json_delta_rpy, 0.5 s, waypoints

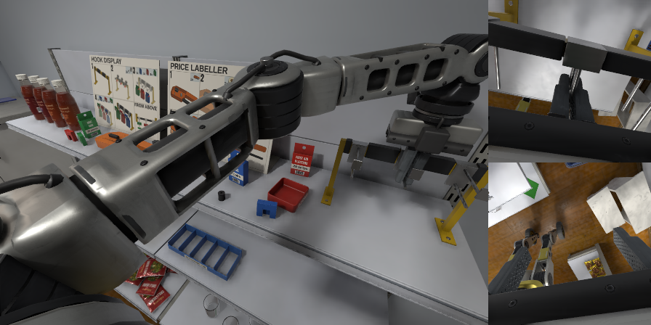R 389 -384 245, 0 0 -100, 0 -100 0, 110. L 566 34 137, 2 0 -100, 21 -98 0, 4. Base. Head 41 32. Camera 108 58 378, 64 55 -53, 65 -76 0

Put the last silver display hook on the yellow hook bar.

{"right": {"position": {"x": 0.5, "y": 0.1, "z": -0.1}}, "left": {"position": {"x": 0.8, "y": 0.8, "z": -5.9}, "rotation": {"roll": 0.0, "pitch": -0.1, "yaw": 0.1}, "grip": 0.00}}
